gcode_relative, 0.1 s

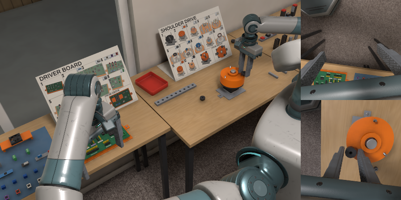R 417 -511 135, 0 -1 -100, 95 -31 0, 33. L 447 363 358, 0 0 -100, 0 100 0, 128. Base. Camera -40 654 1046, 51 -54 -66, -77 -63 -8

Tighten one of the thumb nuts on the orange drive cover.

T1 G91 G1 X-0.3 Y-0.6 Z-0.1 A-0.2 B0.0 C11.8 S32.9
T2 G91 G1 X-0.1 Y-0.3 Z0.1
